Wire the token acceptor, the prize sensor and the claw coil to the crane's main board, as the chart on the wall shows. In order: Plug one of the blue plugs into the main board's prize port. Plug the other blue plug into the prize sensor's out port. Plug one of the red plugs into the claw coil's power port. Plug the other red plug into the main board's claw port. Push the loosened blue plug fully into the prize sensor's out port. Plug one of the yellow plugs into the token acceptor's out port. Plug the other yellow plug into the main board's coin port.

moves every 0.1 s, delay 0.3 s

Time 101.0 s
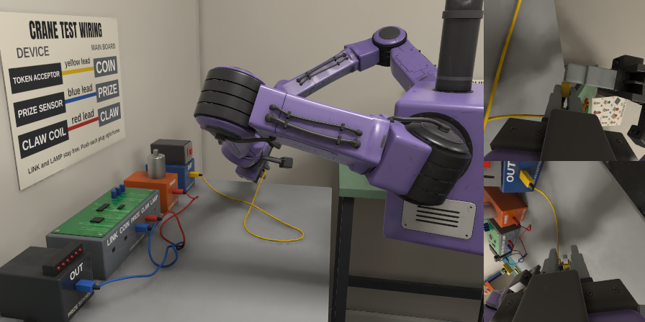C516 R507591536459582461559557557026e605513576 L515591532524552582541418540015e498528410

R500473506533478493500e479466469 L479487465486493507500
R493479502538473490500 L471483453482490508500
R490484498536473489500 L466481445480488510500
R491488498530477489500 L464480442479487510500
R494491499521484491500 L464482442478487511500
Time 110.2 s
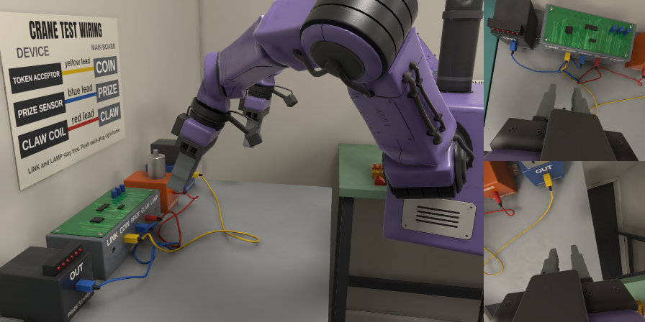C516 R506576540483598504527500596026e593496557 L472570441459591508519500598032e530501363

hold
hold
hold
hold
hold
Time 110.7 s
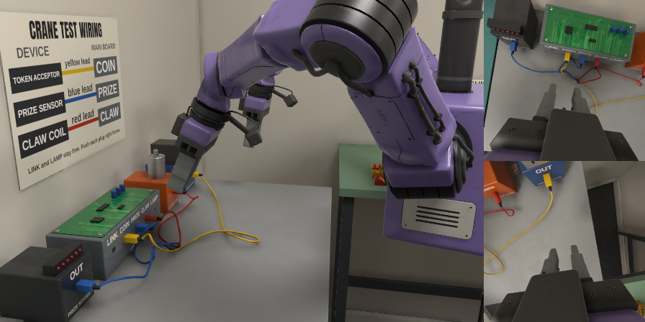C516 R506576540483598504527500596026e593496557 L472570441459591508519500598032e530501363

done
